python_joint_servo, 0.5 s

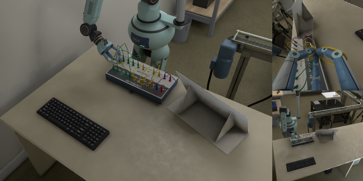R joints 15 40 112 68 65 -16, 453 92 219, 7 84 -54, 62 -46 -64, 7, tips 0 -18 147, 9 -2 142, -7 -2 141. Torso joints 312. Base. Camera 1334 813 1147, -58 -39 -71, -56 83 0
arm.servo_j([0.258, 0.703, 1.955, 1.192, 1.134, -0.282])
arm.gripper.move(0.007)
arm.move_thumb(0.000, -0.018, 0.147)
arm.move_index(0.009, -0.002, 0.142)
arm.move_middle(-0.007, -0.002, 0.141)
torso.move(0.312)
base.move(0.000, 0.000, 0.000)

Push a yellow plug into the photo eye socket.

arm.servo_j([0.281, 0.635, 2.183, 1.471, 1.112, -0.254])
arm.move_thumb(0.000, -0.016, 0.146)
arm.move_index(-0.008, -0.004, 0.132)
arm.move_middle(0.010, -0.005, 0.130)
